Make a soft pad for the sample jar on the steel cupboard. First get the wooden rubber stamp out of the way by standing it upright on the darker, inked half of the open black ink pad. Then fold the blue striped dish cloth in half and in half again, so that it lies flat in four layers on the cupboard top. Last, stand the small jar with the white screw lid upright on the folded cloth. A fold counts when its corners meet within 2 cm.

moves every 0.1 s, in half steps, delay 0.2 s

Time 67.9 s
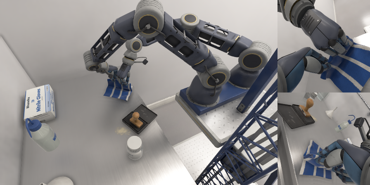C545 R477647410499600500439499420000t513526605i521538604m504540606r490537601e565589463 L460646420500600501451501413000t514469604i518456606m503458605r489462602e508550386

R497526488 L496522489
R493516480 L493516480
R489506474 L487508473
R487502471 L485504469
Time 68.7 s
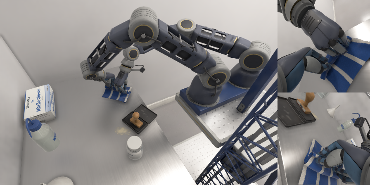C545 R473655403500600500439499420000t513526605i521538604m504540606r490537601e560594457 L456654413500600501451501413000t514469604i518456606m503458605r489462602e503556382

R489496472 L489500472
R489498472 L489498472
R488500476 L490498473
R495500484 L493498482
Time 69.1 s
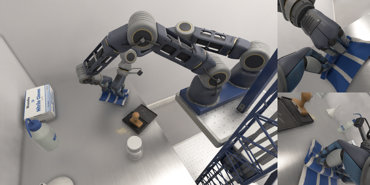C545 R469655396500600500440499420000t513526605i521538604m504540606r490537601e556596449 L453654406500600501451501413000t514469604i518456606m503458605r489462602e502559379

hold
hold
hold
Rt501515496i496495498m500497498r500502500 Lt500488496i499509497m501502499r500498500
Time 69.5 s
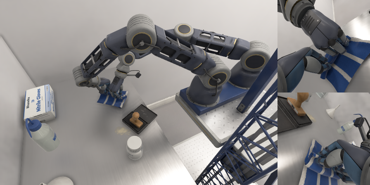C545 R468655394499600500439499420000t513526605i521538604m504540606r490537601e556596447 L451654403500600501451501413000t514469604i518456606m503458605r489462602e501560378

Rt501506498i497505501m499505500r499510502 Lt499497498i500500499m500494500r499490501
Rt500497499i498516501m499514500r499517501 Lt499508500i500489500m500486501r499483501
Rt501493500i499519501m500516500r500516501 Lt499511500i500485500m500488500r499483500
Rt500491500i499518499m500513499r501510500 Lt499511500i500485498m500488500r501489499
Rt500495501i499509500m500507500r501508500 Lt500506500i500492499m500494500r501494499
